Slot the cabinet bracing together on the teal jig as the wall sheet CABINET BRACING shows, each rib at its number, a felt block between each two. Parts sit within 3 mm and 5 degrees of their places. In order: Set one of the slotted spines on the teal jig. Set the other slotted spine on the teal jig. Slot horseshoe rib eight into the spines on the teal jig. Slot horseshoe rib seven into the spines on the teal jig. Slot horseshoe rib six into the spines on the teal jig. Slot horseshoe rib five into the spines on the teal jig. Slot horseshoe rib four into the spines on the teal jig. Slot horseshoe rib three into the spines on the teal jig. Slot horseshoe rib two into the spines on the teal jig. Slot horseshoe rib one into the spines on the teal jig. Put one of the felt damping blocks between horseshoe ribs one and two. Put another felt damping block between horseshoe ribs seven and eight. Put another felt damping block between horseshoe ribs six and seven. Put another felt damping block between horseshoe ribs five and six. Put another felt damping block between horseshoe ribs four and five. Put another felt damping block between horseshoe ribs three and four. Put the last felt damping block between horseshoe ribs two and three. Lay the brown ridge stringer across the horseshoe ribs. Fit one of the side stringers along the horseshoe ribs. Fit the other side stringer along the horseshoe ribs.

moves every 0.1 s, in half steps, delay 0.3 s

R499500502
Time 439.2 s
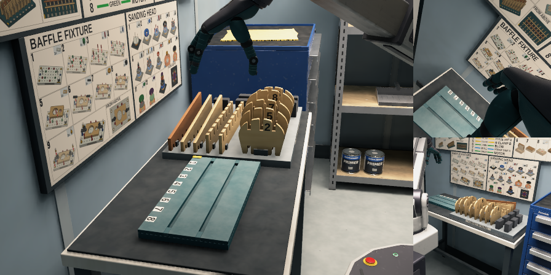C521 R503546456500600500401500515093t515490622i521603619m504605623r487605619l472601598e551507467

hold
Ri501500500r500493502l500498501
Ri502500500m501500500r500464501l501481507
Rm502500500r501442485l504457503
Rm502500500r503441464l509441481
Ri501500500r504464462l509454467
Rr503486474l506477471
Rr501496489l503494489
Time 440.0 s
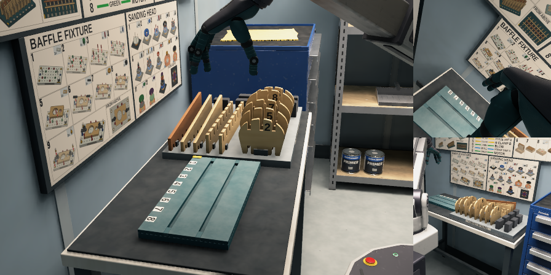C521 R503546456500600500401500515093t515490622i523603619m505605623r487556614l474568605e551507467

Rr500499494l502498495
R498502510t500503500i500499500m500499500l501499497
R499508519t500511502i500496502m500495501r500499496l501499497
R499516532500502500500t500503500i500498501m500497500r500500499l501500499
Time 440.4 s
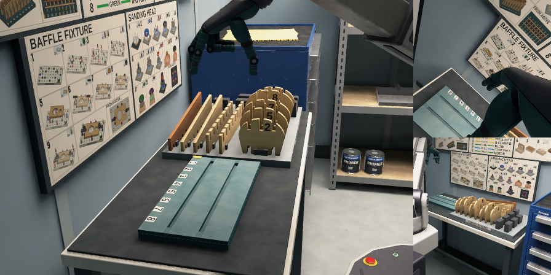C521 R503546456500600500401500515093t515490622i524603619m506605623r491532581l481533574e551507467

R502524546500504500500t500502500i500497501m500496500
R506530559500504500500t500501499i500497501m500494499
R508536568500504500500t500503499i500496501m500496500
R507540577500504500500t500506500i500494502m500494500
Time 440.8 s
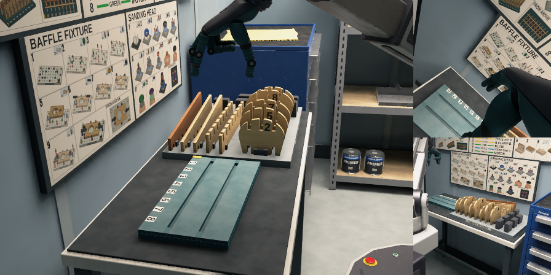C521 R503549461500600500401500516090t515496623i524600620m506601623r491531578l482532570e552510472

R507538577500504500500t500508500i500492502m500494500
R507538577501504498500t500510500i500491502m500492500
R507540577501506498500t500510500i500490501m500491500
R503542575500506500500t500509500i500490500m500490500
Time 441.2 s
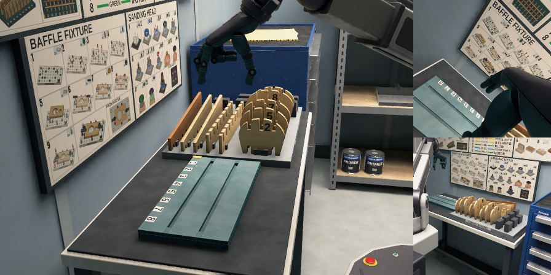C521 R505557476500600500402500519079t515500622i524594622m506595623r491532578l482532571e555518486

R502542572500504500500t500507500i500490500m500489500
R504540569500504500500t500505500i500491500m500489500
R506536563500504500500t500505500i500495500m500489500
R506528552500504500500t500506500i500495500m500495500
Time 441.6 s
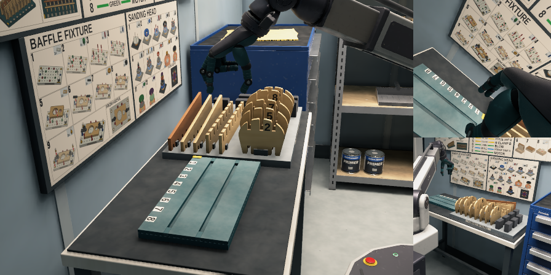C521 R506566492500600499403500523055t515512622i524581623m506583623r491532578l482532571e557526499

R504520543t500507500i500493500m500495500
R500516530502502501500t500507500m500495500
R498512521t500503500i500495500
R498506514t500505500
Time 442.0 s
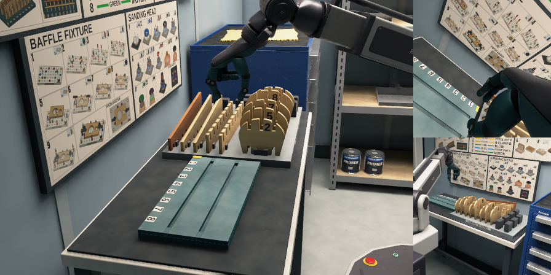C521 R508573505500600499403500525038t515519622i524573623m506572623r491532578l482532571e558532508

Rt500505498i500497499m500497499
Rt501513497i499493499m500494498r500499496l501500497
Rt499500500i500501500m501500500r500499500l501500500
Rt499498501m500503501r500500501
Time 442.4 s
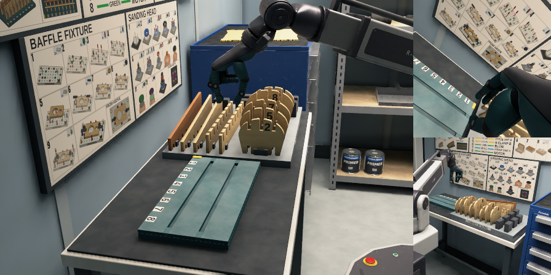C521 R508575509500600500403500526027t515525622i524567623m506567623r491532578l482532571e559533510

hold
Ri500501500
R498500504
hold
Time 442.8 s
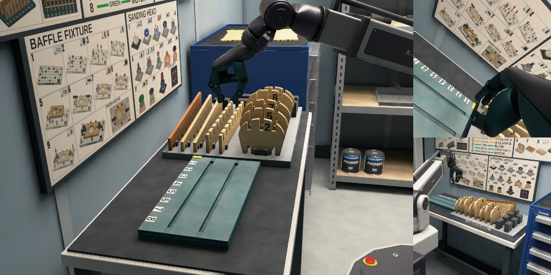C521 R508575509500600500403500526023t515529622i524567623m506566623r491531578l482532570e559533510

hold
R498500504
R498502514
R500504526
R504504543
R506504559m500499500
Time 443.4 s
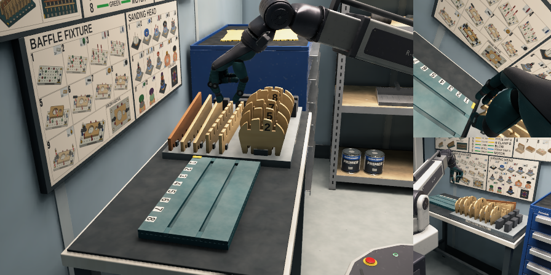C521 R507575510500600500403500526024t515528622i524567623m506567623r491532578l482532570e559533511

R505506576
R505510585t500501500i500499500
R506512589
R505510591
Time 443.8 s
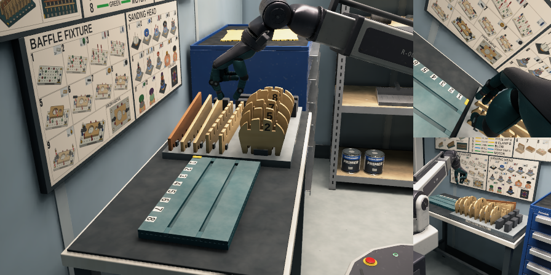C521 R508576522500600500403500526024t515528622i524567623m506567623r491532578l482532570e560534521

R505508591
R505508591i500499500m500499500
R505508591t500504499i500498500m500497499r500500499
R505510591t500501500i500499500m500499500
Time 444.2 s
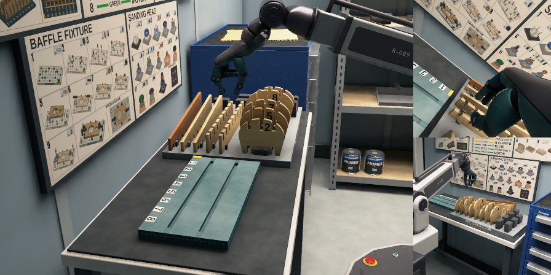C521 R510579542500600499403500526022t515529622i524566623m506566623r491532578l482532570e561536537

R503514590t500504499i500498499m500498499
R503520586t500499500i501500500m501500500
R509538577i500501500
R514554560m500501501
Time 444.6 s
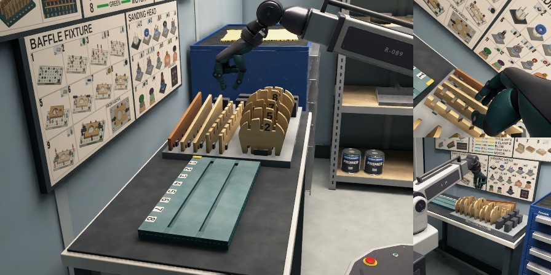C521 R511581562500600499403500525018t515531621i524564623m506564623r491532578l482532570e562538553

R510562537
R504562517
R502554505t500500501
R502542501
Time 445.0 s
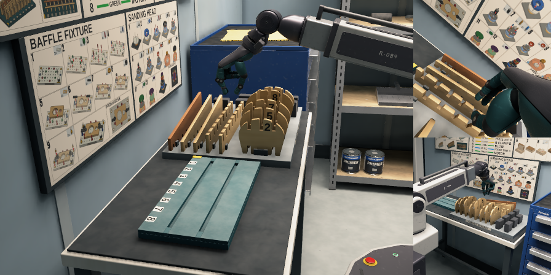C521 R513592575500600499403500526020t515530621i524565623m506565623r491532578l482532570e564547564

R501530498
R499520497
hold
hold
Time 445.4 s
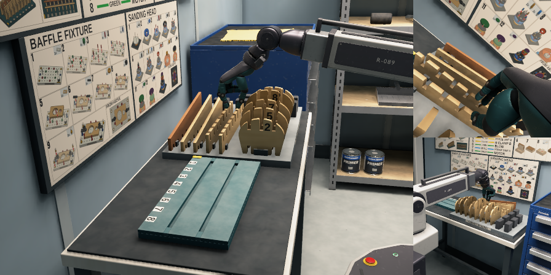C521 R514601576500600500403500526020t515530622i524565623m506565623r491532578l482532570e565555564

hold
R500508500
R500514500501500498500
R500520500
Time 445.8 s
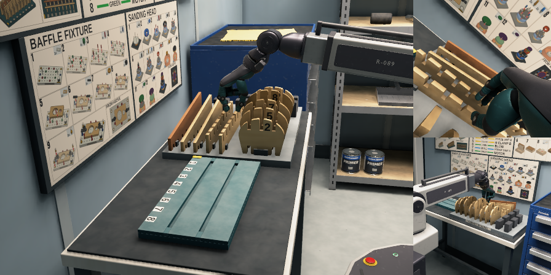C521 R514603576500600500403500526020t515530622i524565623m506565623r491532578l482532570e565556564

R500526500
R499526502
R499522502
R499518502
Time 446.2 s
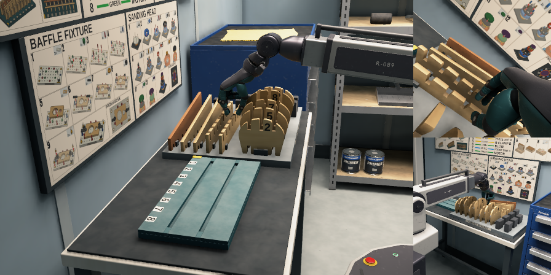C521 R514607575500600500403500526020t515530622i524565623m506565623r491532578l482532570e565559564

R498510499
R498504499
hold
R499502502
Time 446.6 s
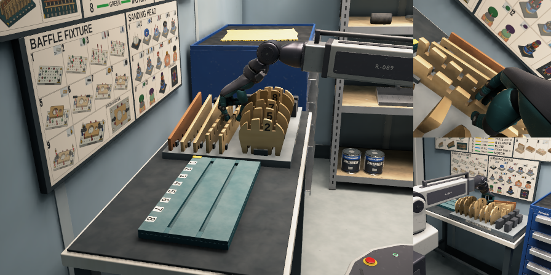C521 R514611575500600500403500526020t515530622i524565623m506565623r491532578l482532570e565562564

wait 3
Rt500504500i500498501m500496500
Rt500506500i500497500m500494500
Rt500506500i500496500m500494500
Rt500505499i500495499m500494499
Rt500505500m500494500
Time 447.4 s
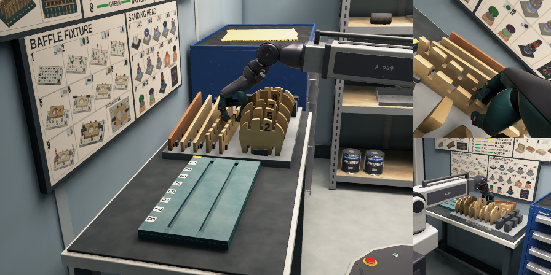C521 R514611576500600500403500526016t515532622i524564623m506563623r491532578l482532570e565562564

Rt500500499m500499500
hold
Rt500500499m500500499
hold
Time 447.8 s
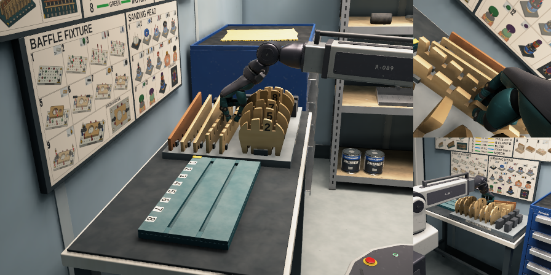C521 R514611576500600500403500526007t515536623i524559622m506558624r491532578l482532570e565562564

hold
R500494500
R500488500t501506498i500502500m500496498
R498482499t502517494i499497499m499491496r500499496l501500498
R498474499t503526488i498491497m499486493l502499496
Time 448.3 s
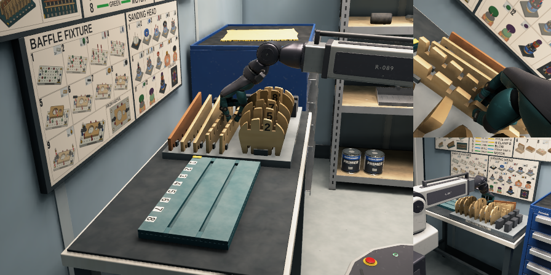C521 R514611575500600500403500526008t515535622i524559622m506558623r491532578l482532570e565562563

R497464501t503526487i498489497m499483492r500499496
R497456501i498489497m499483491r500499496l502499496
R495450496r500499496l501499496
R497448488m496483491r500499496l501499496
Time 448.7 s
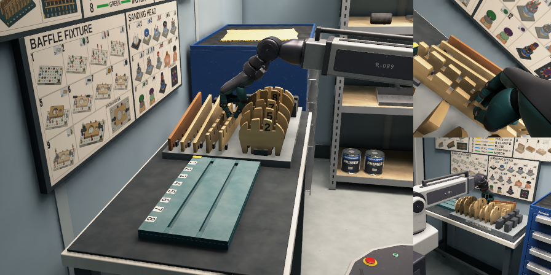C521 R514606575500600500403500526004t515539621i523558622m507558623r492531575l483531567e565557563

R494454484i499487496r500499496l501500496
R492464484r500499496
R494476489i498488496r500499496l501500498
R495482491i498489496r500499496l500500498
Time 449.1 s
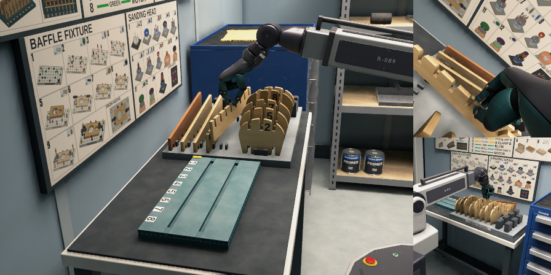C521 R513595573500600500403500526003t517540621i522559622m508557623r492530571l483530562e564549561

hold
Rr500500496l500501499
hold
hold
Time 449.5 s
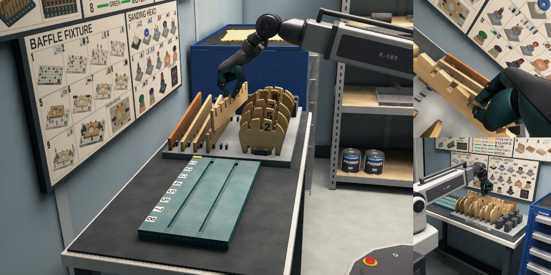C521 R512590571500600500403500526003t517539621i523558622m509557623r492528567l483530558e563545560

R498500495
R495498485
R491498475500498500500
R486500466
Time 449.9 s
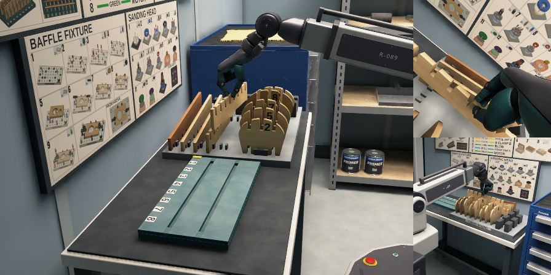C521 R512590571500600500403500526003t517539621i524558622m509557623r492528565l483531557e563545559

R482502451500498500500
R478502439
R476502427500498500500
R477502421
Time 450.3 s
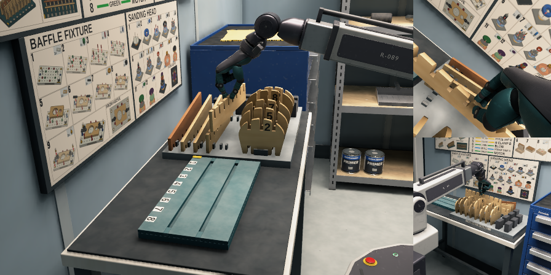C521 R510590564500600501403500525003t517539621i524558622m509557623r492528565l483531557e561545553

R476502418501496503500
R473502419t500524487i498490497r500501498l501500500
R474502417
R474502417500498500500
